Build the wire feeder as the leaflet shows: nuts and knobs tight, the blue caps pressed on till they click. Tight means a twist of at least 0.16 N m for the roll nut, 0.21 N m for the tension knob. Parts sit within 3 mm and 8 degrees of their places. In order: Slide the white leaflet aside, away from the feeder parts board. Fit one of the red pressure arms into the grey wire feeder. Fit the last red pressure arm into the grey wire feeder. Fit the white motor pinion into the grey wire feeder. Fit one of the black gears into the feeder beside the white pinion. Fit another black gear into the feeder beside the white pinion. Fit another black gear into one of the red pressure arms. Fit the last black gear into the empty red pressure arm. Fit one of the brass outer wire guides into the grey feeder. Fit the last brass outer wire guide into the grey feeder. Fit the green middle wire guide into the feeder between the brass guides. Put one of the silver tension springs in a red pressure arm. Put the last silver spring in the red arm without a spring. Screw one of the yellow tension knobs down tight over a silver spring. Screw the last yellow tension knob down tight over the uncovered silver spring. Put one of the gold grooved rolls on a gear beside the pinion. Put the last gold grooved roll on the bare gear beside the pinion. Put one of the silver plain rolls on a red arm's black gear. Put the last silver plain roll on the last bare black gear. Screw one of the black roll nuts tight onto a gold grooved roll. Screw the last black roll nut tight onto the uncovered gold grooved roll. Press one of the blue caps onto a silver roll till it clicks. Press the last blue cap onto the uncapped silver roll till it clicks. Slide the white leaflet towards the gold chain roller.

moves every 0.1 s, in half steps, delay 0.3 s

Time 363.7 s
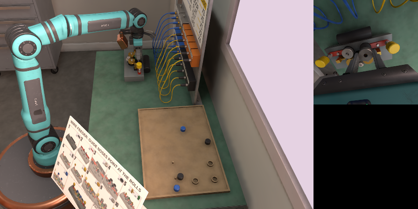C546 R479729573500600500508500400039

R498522500
R500526498
R498526498
R498520498
R498510498
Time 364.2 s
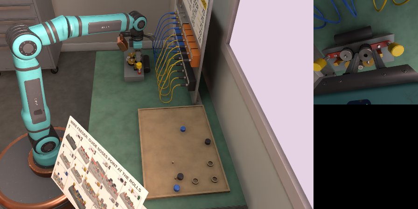C546 R479733574500600500508500400039

hold
hold
hold
R498498498500500500510
R498498498500500500508
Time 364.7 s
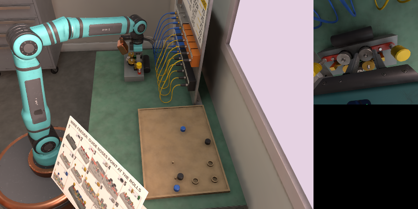C546 R479738573501600500508500400039

hold
hold
R498488500
R498470500
R498446498
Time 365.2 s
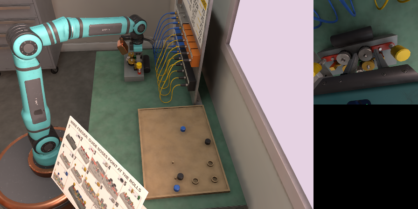C546 R479738573501600500508500400047

R498426498
R496422480500502500491
R494434451500504500500
R492456417500508500500
R492476387500516500500
